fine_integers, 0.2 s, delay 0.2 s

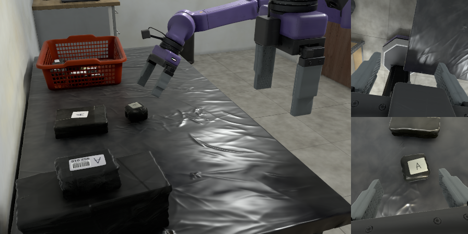R 564 -565 103, 56 12 -82, 20 -98 -1, 94. L 488 -7 293, 0 0 -100, 0 -100 0, 94. Camera 788 421 501, -27 -85 -44, -95 30 -1
56382,-56520,10282,-29231,-2910,-9140,9354,48767,-712,29272,-31415,-1,-21,9400

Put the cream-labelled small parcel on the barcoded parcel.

57117,-57441,8614,-29273,-2898,-9152,9354,48815,-667,29241,-31412,-2,-14,9400
